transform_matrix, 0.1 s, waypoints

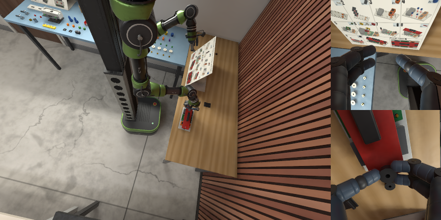R 452 -162 44, -1 4 -100, -92 40 3, 15, tips 0 -16 128, 12 15 130, -12 17 130. L 404 188 352, 43 16 -89, -14 -96 -24, 32, tips 0 25 146, 12 -24 147, -12 -24 147. Base. Camera 168 -653 1069, 7 40 -91, 99 7 11
right matrix: -0.399 -0.917 -0.013 0.452 -0.916 0.399 0.039 -0.162 -0.030 0.028 -0.999 0.044; gripper: 0.015; thumb: 0.000 -0.016 0.128; index: 0.012 0.015 0.130; middle: -0.012 0.017 0.130
left matrix: 0.892 -0.143 0.430 0.404 -0.232 -0.959 0.161 0.188 0.389 -0.243 -0.888 0.352; gripper: 0.032; thumb: 0.000 0.025 0.146; index: 0.012 -0.024 0.147; middle: -0.012 -0.024 0.147
base: 0.000 0.000 0.000

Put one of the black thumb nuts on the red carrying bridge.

right matrix: -0.991 -0.133 -0.002 0.451 -0.133 0.990 0.043 -0.162 -0.003 0.043 -0.999 0.043; gripper: 0.000; thumb: 0.000 -0.011 0.126; index: 0.012 0.013 0.129; middle: -0.012 0.011 0.128
left matrix: 0.891 -0.148 0.430 0.403 -0.235 -0.959 0.157 0.188 0.389 -0.241 -0.889 0.352; gripper: 0.033; thumb: 0.000 0.026 0.145; index: 0.012 -0.025 0.146; middle: -0.012 -0.025 0.146
